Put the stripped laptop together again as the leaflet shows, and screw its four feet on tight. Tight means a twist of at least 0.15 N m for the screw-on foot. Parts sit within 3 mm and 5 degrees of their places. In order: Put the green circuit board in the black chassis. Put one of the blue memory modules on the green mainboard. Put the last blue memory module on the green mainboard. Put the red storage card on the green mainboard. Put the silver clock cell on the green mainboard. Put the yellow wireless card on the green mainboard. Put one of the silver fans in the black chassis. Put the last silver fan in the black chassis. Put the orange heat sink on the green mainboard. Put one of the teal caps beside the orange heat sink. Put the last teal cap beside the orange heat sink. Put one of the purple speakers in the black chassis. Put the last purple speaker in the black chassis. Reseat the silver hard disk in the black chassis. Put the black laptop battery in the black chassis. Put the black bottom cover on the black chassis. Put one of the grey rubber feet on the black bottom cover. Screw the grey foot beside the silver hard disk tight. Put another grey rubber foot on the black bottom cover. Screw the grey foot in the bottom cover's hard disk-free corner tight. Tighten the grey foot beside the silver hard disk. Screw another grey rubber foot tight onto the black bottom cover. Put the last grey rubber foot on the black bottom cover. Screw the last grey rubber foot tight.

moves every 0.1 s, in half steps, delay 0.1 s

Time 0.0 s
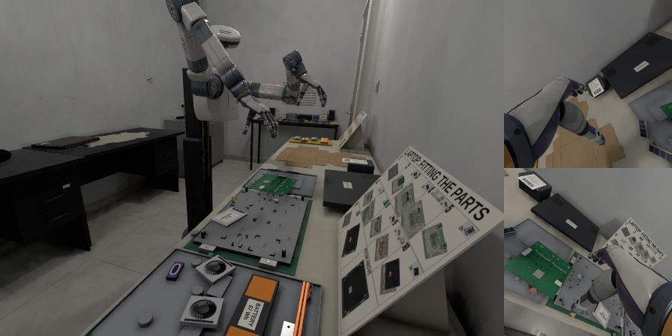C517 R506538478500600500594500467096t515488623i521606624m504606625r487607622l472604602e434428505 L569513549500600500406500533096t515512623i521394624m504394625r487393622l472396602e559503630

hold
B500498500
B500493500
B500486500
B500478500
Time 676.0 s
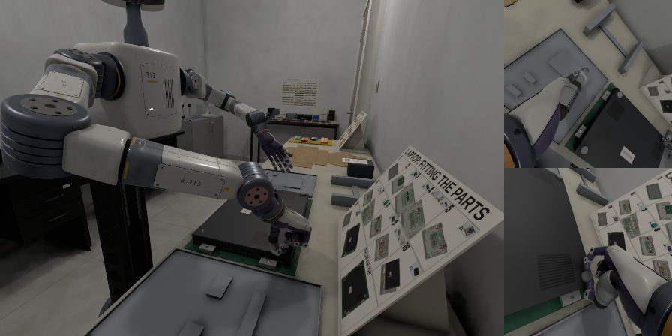C517 R520591372502600501586497551006t510532607i526561609m506545569r490542562l478541556e424518336 L524568489500550414430438464029t556396574i527357597m504346602r482355597l460377585e464514591

Rt508505497i495494497
Rt508505496i496493496
Rt507506496i496493496
hold
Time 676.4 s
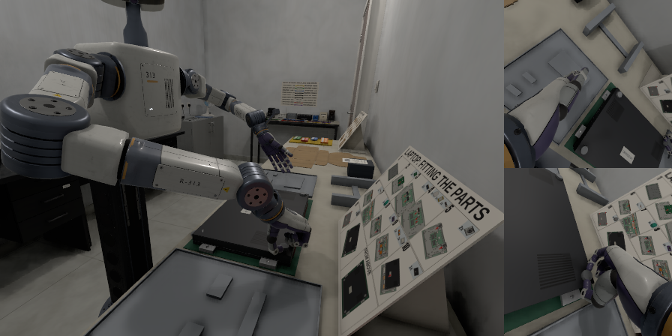C517 R520591372502600501586497551008t517531607i519563609m506545569r490542562l478541556e424518335 L524568489500550414430438464029t556396574i527357597m504346602r482355597l460377585e464514591

Rt502499499i498500499
Rt501498499i499504499
Rt501497499i500504500
Rt497498499i503503500
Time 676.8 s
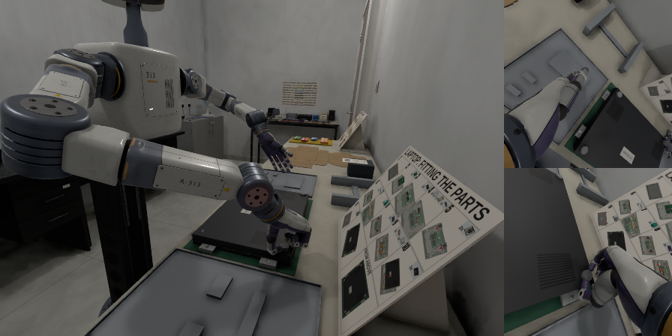C517 R520591372502600501586498551013t519528606i517566607m506545569r490542562l478541556e424518336 L525568489500550414430438464029t556396574i527357597m504346602r482355597l460377585e464514591

Rt492500500i508500500
Rt488502500i511497500
Rt489503500i510496500
Rt495504500i504495500
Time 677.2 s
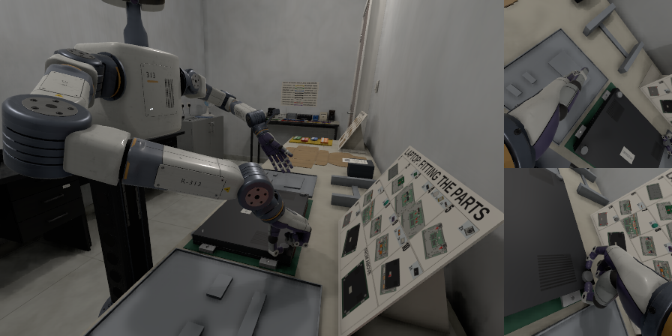C517 R520591373502600501586498551011t507529606i529564608m506545569r490542562l478541556e425518336 L525568489500550414430438464029t556396574i527357597m504346602r482355597l460377585e464514591

Rt501507500i498493499
Rt505509499i495491498
Rt507507499
Rt506506498i496495498
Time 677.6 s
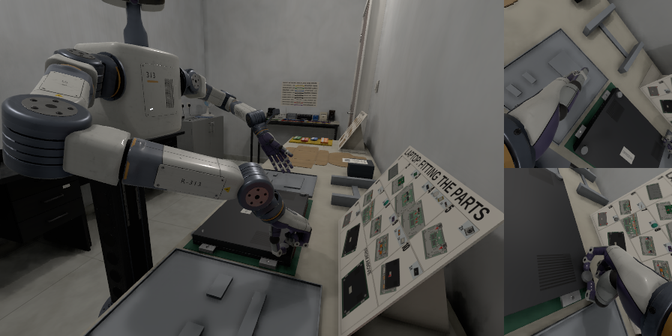C517 R520591372502600501586498551004t507533607i528559608m506545569r490542562l478541556e425518336 L525568489500550414430438464029t556396574i527357597m504346602r482355597l460377585e464514591

Rt507505498i496495497
Rt507505497i496495497
Rt507505497i495495497
Rt508505496i495495496
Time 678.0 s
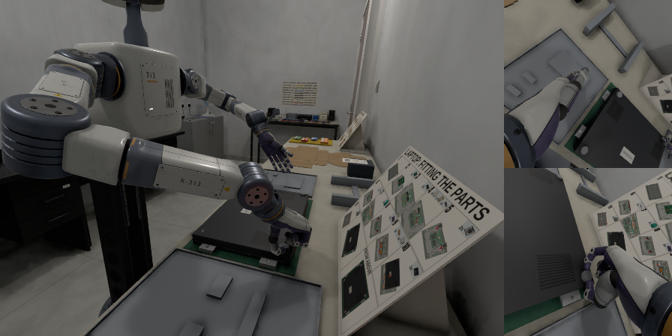C517 R520591372502600501586498551006t511532608i525561609m506545569r490542562l478541556e424518336 L525568489500550414430438464029t556396574i527357597m504346602r482355597l460377585e464514591

Rt508505496i495494496
Rt508505496i496493496
hold
Rt503499499i498499499
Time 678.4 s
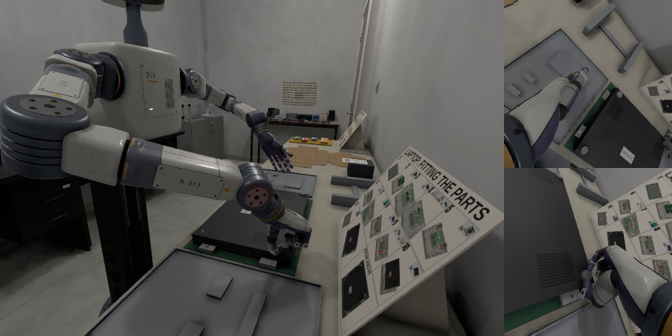C517 R520591372502600501586497551008t518531607i519563608m506545569r490542562l478541556e424518335 L525568489500550414430438464029t556396574i527357597m504346602r482355597l460377585e464514591

Rt502498499i499502499
Rt502497500i499504500
Rt499498499i501503500
Rt495499500i506502500
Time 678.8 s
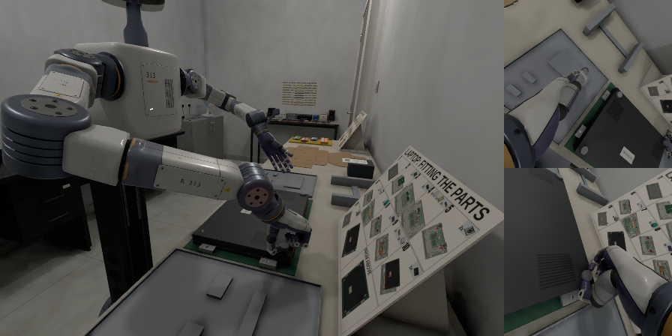C517 R520591372502600501586498551013t518527607i518566608m506545569r490542562l478541556e424518336 L525568489500550414430438464029t556396574i527357597m504346602r482355597l460377585e464514591

Rt490501500i510499500
Rt489503500i511496500
Rt492504500i507495500
Rt499506499i501494499
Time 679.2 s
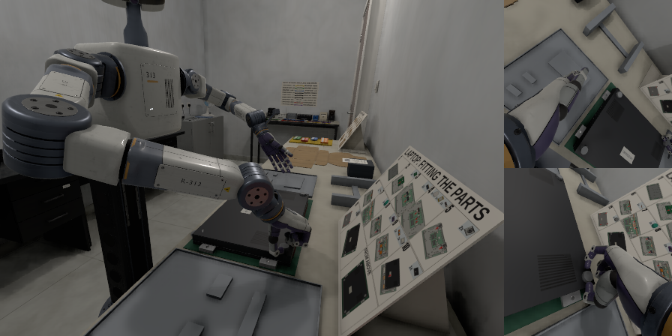C517 R520591373502600501586498551010t507529607i530563608m506545569r490542562l478541556e425518336 L525568489500550414430438464029t556396574i527357597m504346602r482355597l460377585e464514591

Rt504508499i496492498
Rt505509498i494492497
Rt506506498
hold
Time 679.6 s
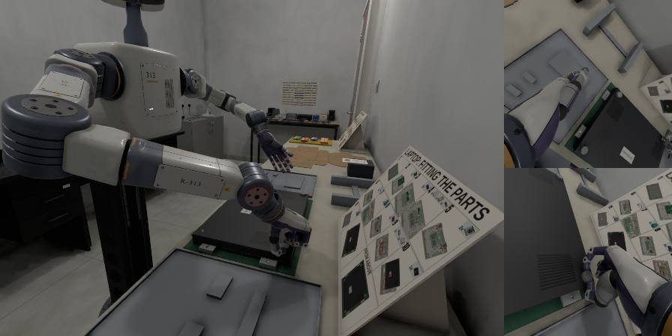C517 R520591372502600501586498551005t508533607i527560608m506545569r490542562l478541556e424518336 L524568489500550414430438464029t556396574i527357597m504346602r482355597l460377585e464514591

Rt507505497i496495497
Rt507505497i496495497
Rt508505497i495495497
Rt508505497i495494497
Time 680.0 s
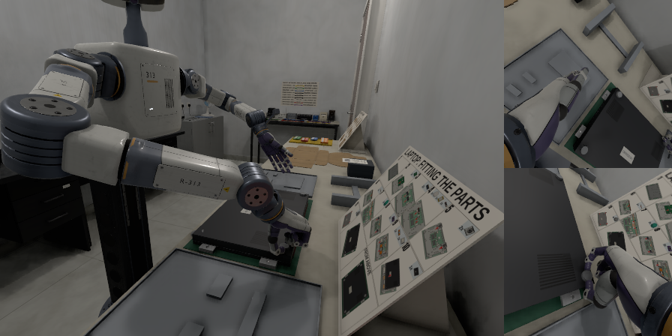C517 R520591372502600501586497551007t512532607i525562609m506545569r490542562l478541556e424518336 L524568489500550414430438464029t556396574i527357597m504346602r482355597l460377585e464514591

Rt507505496i495493496
Rt506506496
Ri498493497
R502502504t502499499i499501499
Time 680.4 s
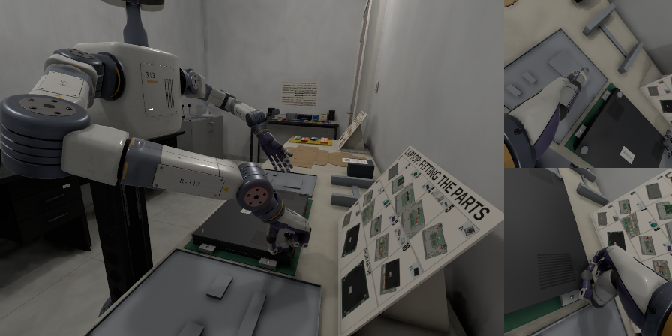C517 R520591372502600501586497551009t518530607i518563608m506545569r490542562l478541556e424518336 L524568489500550414430438464029t556396574i527357597m504346602r482355597l460377585e464514591

Rt501497499i499504499
Ri500504500
Rt496499499i504503500
Rt491501500i509500500
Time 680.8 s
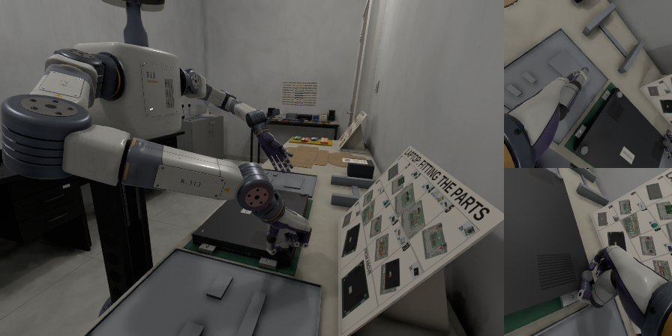C517 R520592372502600501586498551014t518527606i519567608m506545569r490542562l478541556e425518336 L525568489500550414430438464029t556396574i527357597m504346602r482355597l460377585e464514591

Rt488502500i511497500
Rt490503500i508495500
Rt496505500i503494500
Rt502507499i498493498
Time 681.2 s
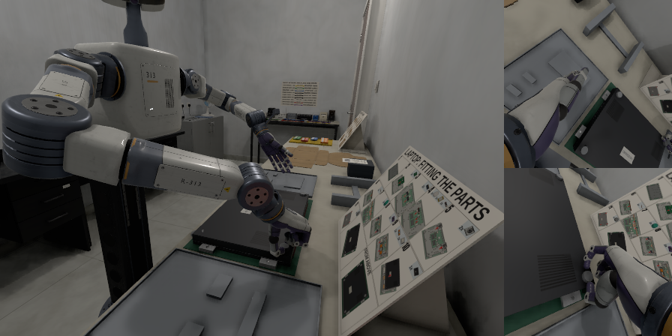C517 R520592373502600501586498551008t506530606i530562608m506545569r490542562l478541556e425518336 L525568489500550414430438464029t556396574i527357597m504346602r482355597l460377585e464514591

Rt505509498i495492497
Rt506507499i496494498
Rt506506498
Rt507505498i496495498
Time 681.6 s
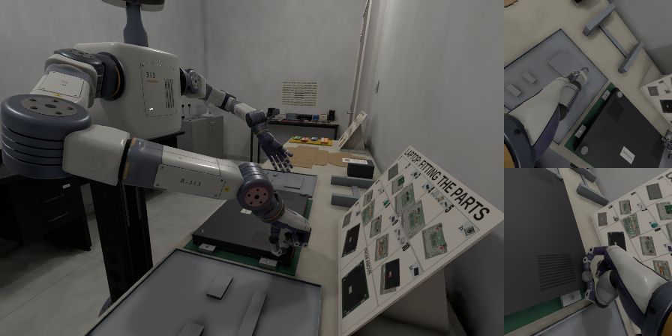C517 R520591372502600501586497551005t508532607i528560608m506545569r490542562l478541556e424518336 L524568489500550414430438464029t556396574i527357597m504346602r482355597l460377585e464514591

Rt507505497i495495497
Rt508505497i495495497
Rt508505496i495494496
Rt508505496i495494496
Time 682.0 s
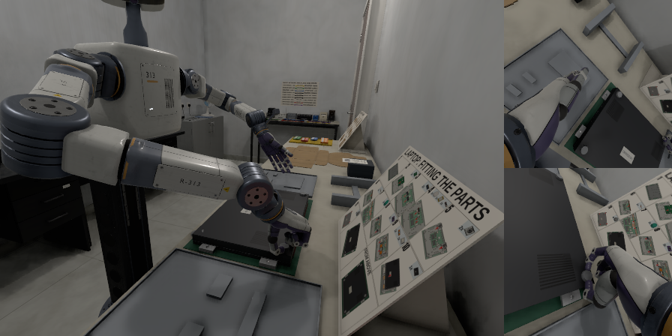C517 R520591372502600501586497551007t513531608i523562609m506545569r490542562l478541556e424518336 L524568489500550414430438464029t556396574i527357597m504346602r482355597l460377585e464514591

Rt507506496
Ri498493497
Rt502499499i498500499
Rt502498499i499503499
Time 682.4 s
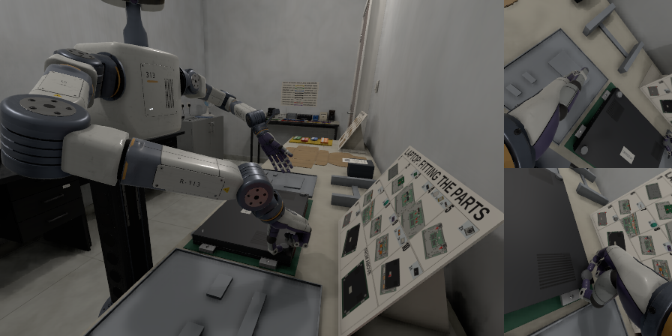C517 R520591372502600501586497551009t518530607i518563608m506545569r490542562l478541556e424518336 L525568489500550414430438464029t556396574i527357597m504346602r482355597l460377585e464514591

Rt501497499i499504500
Rt499498499i502503500
Rt494500500i507501500
Rt489502500i511498500
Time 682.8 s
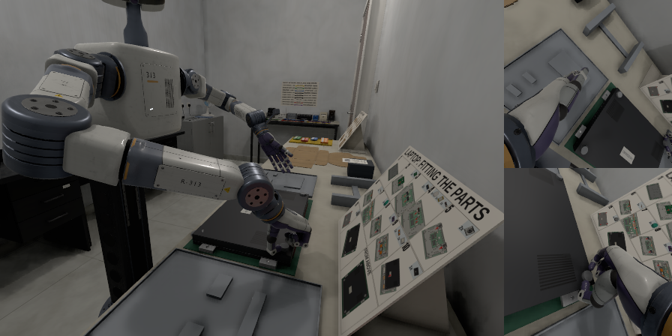C517 R520592373502600501586498551014t516527606i520567608m506545569r490542562l478541556e425518336 L525568489500550414430438464029t556396574i527357597m504346602r482355597l460377585e464514591

Rt488503500i510496500
Rt493504500i505495500
Rt500506499i500493499
Rt505508499i496492498
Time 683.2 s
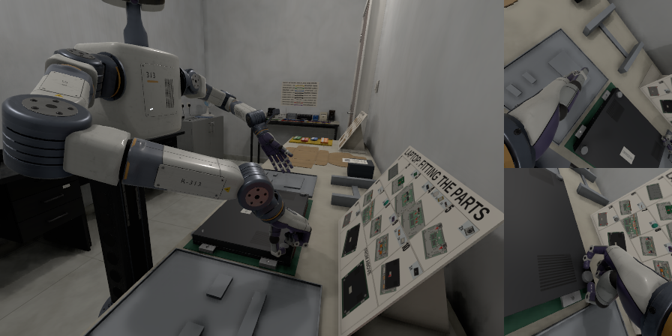C517 R520592373502600501586498551007t506531606i530561608m506545569r490542562l478541556e425518336 L525568489500550414430438464029t556396574i527357597m504346602r482355597l460377585e464514591

Rt505509498i495492498
Rt506506498i496495498
Rt507505498
Ri496495497
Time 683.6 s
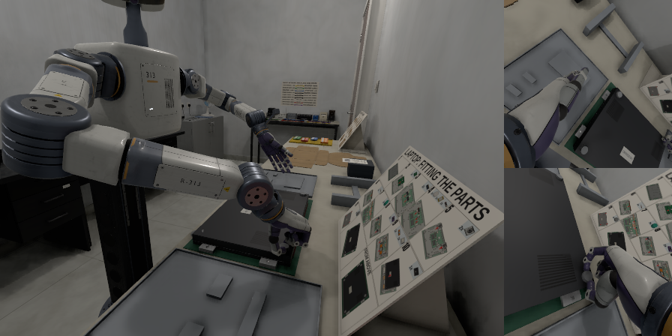C517 R520591372502600501586497551005t508532607i527560608m506545569r490542562l478541556e424518336 L525568489500550414430438464029t556396574i527357597m504346602r482355597l460377585e464514591

Rt507505497i495495497
Rt508505497i494495497
Rt508505496
Rt508505496i496493496
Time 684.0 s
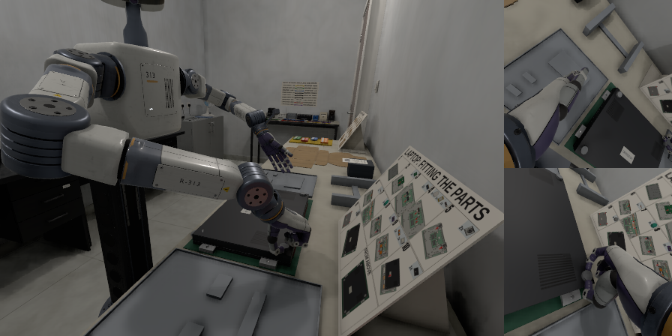C517 R519591372502600501586497551008t514531608i522563609m506545569r490542562l478541556e424518335 L524568489500550414430438464029t556396574i527357597m504346602r482355597l460377585e464514591

Ri497493496
Rt505506496
Rt501498499i498501499
Rt501497499i499504499
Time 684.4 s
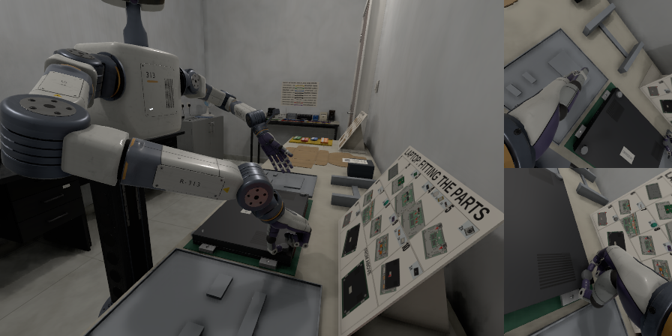C517 R520591372502600501586497551009t519530607i518563608m506545569r490542562l478541556e424518336 L525568489500550414430438464029t556396574i527357597m504346602r482355597l460377585e464514591

Rt500497500i501504500
Rt496499500i505502500
Rt490501500i509499500
Rt488503500i511497500
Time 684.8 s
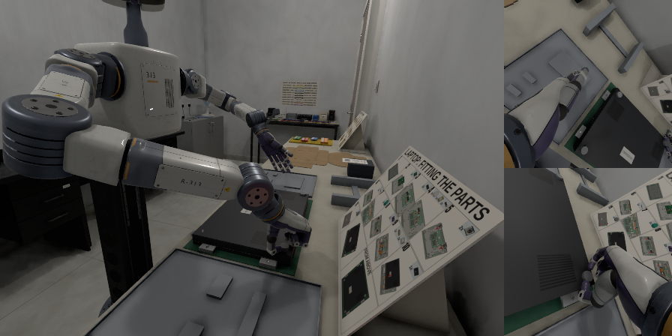C517 R520591373502600501586498551014t514527607i523566608m506545569r490542562l478541556e425518336 L525568489500550414430438464029t556396574i527357597m504346602r482355597l460377585e464514591

Rt491504500i508496500
Rt497505499i502494499
Rt503508498i497492498
Rt505509498i495491498
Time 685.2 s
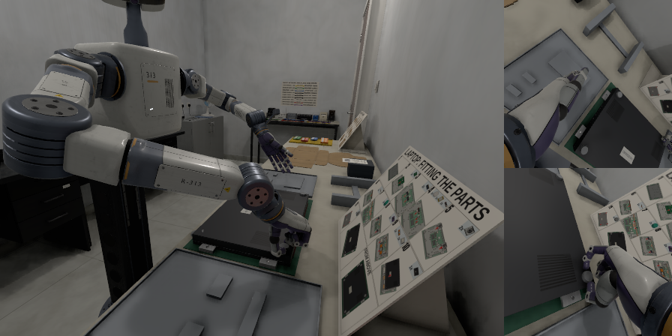C517 R520592372502600501586498551005t507532606i529559607m506545569r490542562l478541556e425518336 L525568489500550414430438464029t556396574i527357597m504346602r482355597l460377585e464514591

Rt506507499
Rt506506498i496495498
Rt507505497i495495497
Rt508505497i495496497
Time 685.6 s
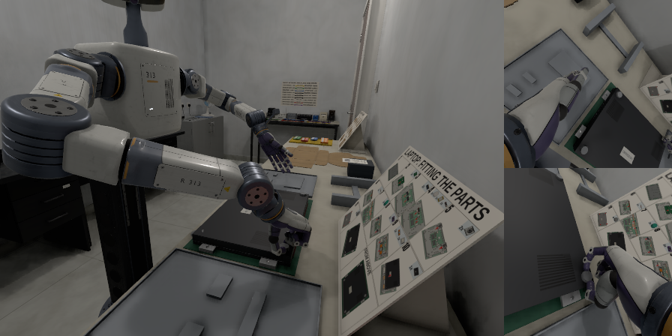C517 R520591372502600501586498551005t508532607i527560608m506545569r490542562l478541556e424518336 L525568489500550414430438464029t556396574i527357597m504346602r482355597l460377585e464514591

Rt509505497i495495497
Rt508505496i495494496
Rt508505496i495494496
Ri496493496
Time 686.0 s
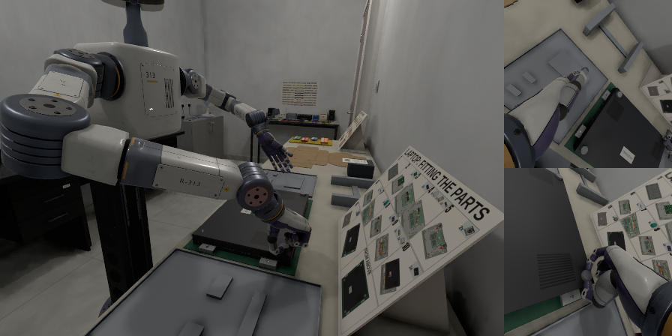C517 R520591372502600501586498551008t515531607i521563609m506545569r490542562l478541556e424518336 L524568489500550414430438464029t556396574i527357597m504346602r482355597l460377585e464514591

Rt505506497i498493497
Rt502499499i499500500
Rt502498499i500504500
Rt501497499
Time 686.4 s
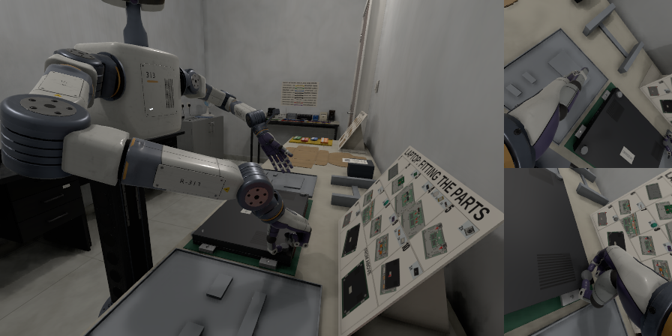C517 R520591372502600501586498551011t518529607i518564608m506545569r490542562l478541556e424518336 L525568489500550414430438464029t556396574i527357597m504346602r482355597l460377585e464514591

Rt498498499i503503499
Rt492500500i507500500
Rt489502500i511497500
Rt489503500i510496500
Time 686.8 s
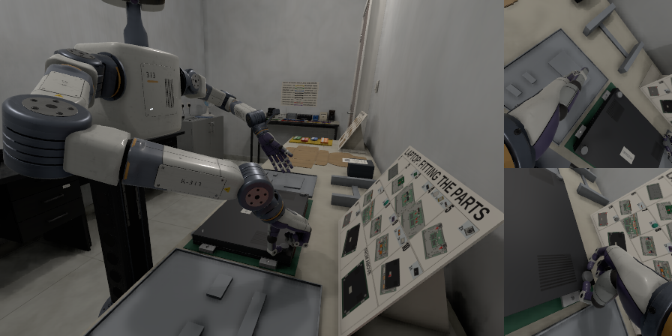C517 R520592373502600501586498551013t512527607i525566608m506545569r490542562l478541556e425518336 L525568489500550414430438464029t556396574i527357597m504346602r482355597l460377585e464514591

Rt495504499i505495499
Rt501507499i499493499
Rt505509499i495492498
Rt506507499i495493498
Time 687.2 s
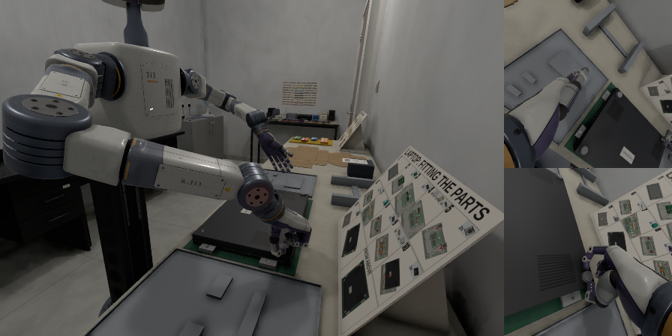C517 R520591372502600501586498551005t507532606i529559607m506545569r490542562l478541556e424518336 L525568489500550414430438464029t556396574i527357597m504346602r482355597l460377585e464514591

hold
Rt506506498i496495497
Rt506506498i496495497
Rt507505497i496495497
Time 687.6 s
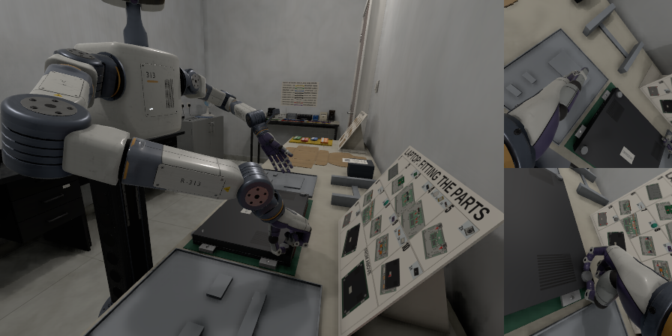C517 R520591372502600501586498551005t509532607i527560608m506545569r490542562l478541556e424518336 L524568489500550414430438464029t556396574i527357597m504346602r482355597l460377585e464514591

Rt507505497i495495497
Rt507505497
Rt507505496i496494496
hold
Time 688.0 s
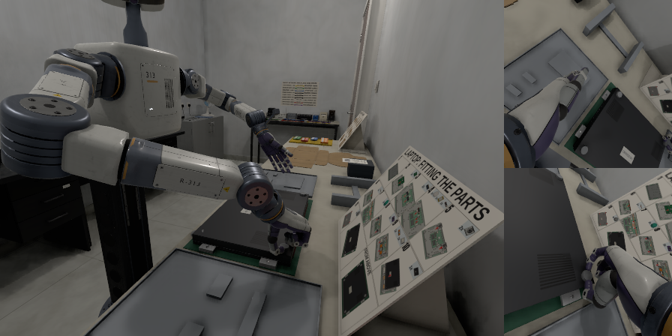C517 R520591372502600501586498551007t513531608i522563609m506545569r490542562l478541556e424518336 L524568489500550414430438464029t556396574i527357597m504346602r482355597l460377585e464514591

Rt502499499i499500499
Rt500498499i500502499
Rt500497499i501504499
Rt499498499i502503500
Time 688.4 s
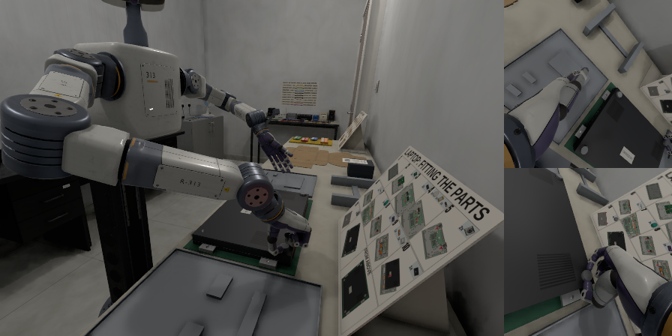C517 R520591372502600501586498551011t514529607i522565608m506545569r490542562l478541556e424518336 L525568489500550414430438464029t556396574i527357597m504346602r482355597l460377585e464514591

Rt496499500i504501500
Rt493501500i506498500
Rt492502500i507497500
Rt495503500i504496500
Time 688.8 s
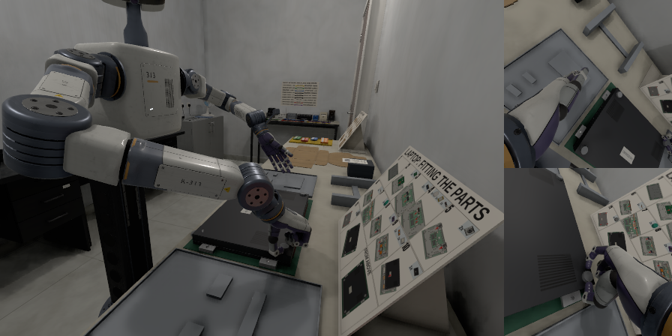C517 R520591373502600501586498551011t507528607i528565608m506545569r490542562l478541556e425518336 L525568489500550414430438464029t556396574i527357597m504346602r482355597l460377585e464514591

Rt500505499i500494499
Rt504508499i496492498
Rt506509498i495492498
Rt506507499
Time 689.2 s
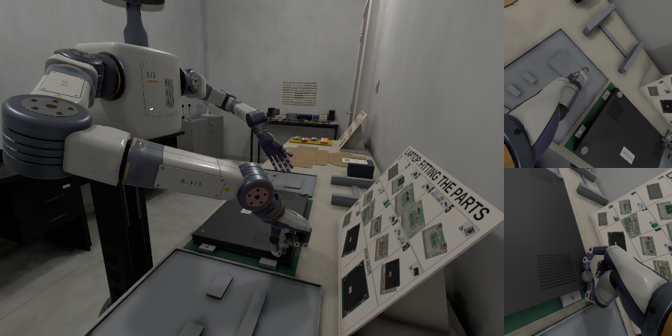C517 R520591372502600501586498551005t507532607i528559608m506545569r490542562l478541556e425518336 L525568489500550414430438464029t556396574i527357597m504346602r482355597l460377585e464514591

hold
hold
Rt506506497
hold
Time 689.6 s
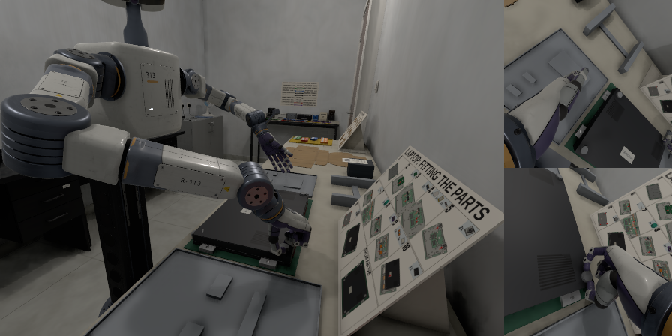C517 R520591372502600501586498551005t508532608i528560608m506545569r490542562l478541556e424518336 L525568489500550414430438464029t556396574i527357597m504346602r482355597l460377585e464514591

hold
Ri496495497
Rt506506497
hold
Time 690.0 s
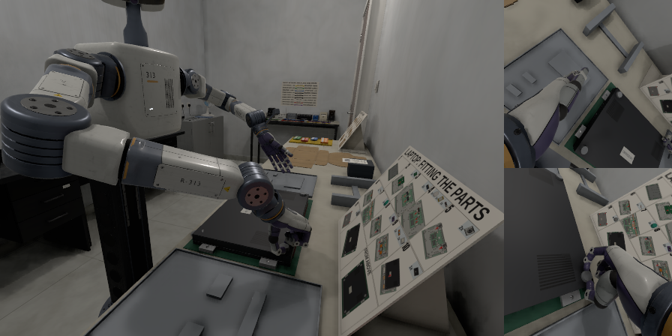C517 R520591372502600501586498551006t509532608i526561609m506545569r490542562l478541556e424518336 L524568489500550414430438464029t556396574i527357597m504346602r482355597l460377585e464514591

Rt503505497i498495497
Rt500501498i501499498
Rt498498499i503503499
Rt499497499
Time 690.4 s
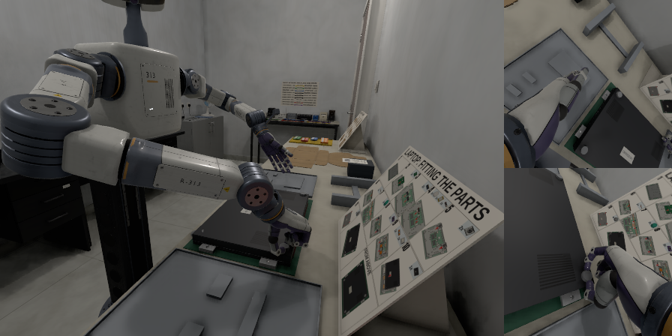C517 R520591372502600501586498551007t508531607i527562608m506545569r490542562l478541556e424518336 L525568489500550414430438464029t556396574i527357597m504346602r482355597l460377585e464514591

Rt502497499i498504500
Rt507497500i494504500
Rt509498500i492503500
Rt499500500i501500500
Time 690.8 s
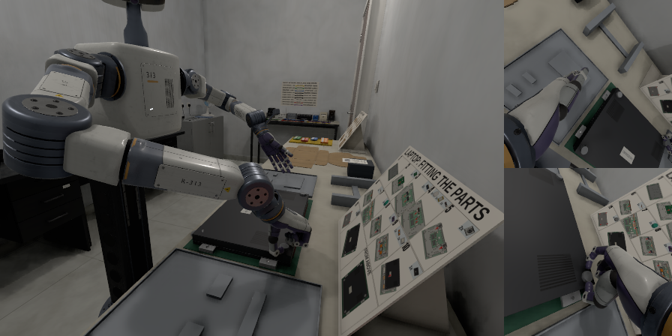C517 R520592372502600501586498551013t514527607i523567608m506545569r490542562l478541556e425518336 L525568489500550414430438464029t556396574i527357597m504346602r482355597l460377585e464514591

Rt499500500i501500500m500499502r500499501l500499501
Rt502499500i496501500m500499504r500498504l501498503
Rt504498500i493502500m500499505
Rt505499500i495500500l500500502
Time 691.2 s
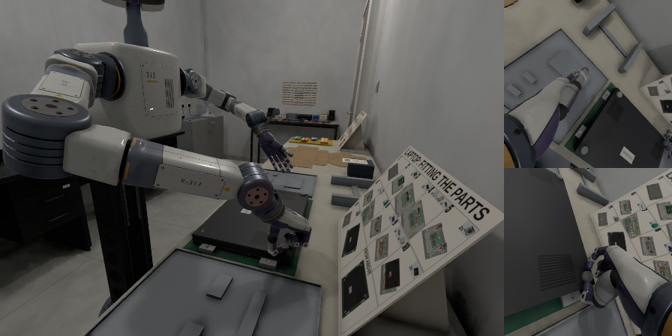C517 R520591373502600501586498551014t515526607i519568608m506544573r490540565l479539559e425518336 L525568489500550414430438464029t556396574i527357597m504346602r482355597l460377585e464514591

R500502500t503500500l500500501
R499502502t501501500i499499500
hold
hold
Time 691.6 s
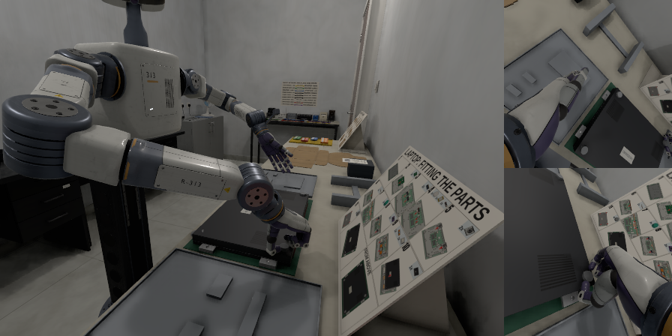C517 R520592373502600501586498551014t517526607i517567608m506544574r490540566l479539560e425518336 L525568489500550414430438464029t556396574i527357597m504346602r482355597l460377585e464514591

hold
Ri501495500
hold
Ri501495500
hold
Rt500503499i500498499m500500499
Rt500505498i500496497m500500497r500500497l500500498
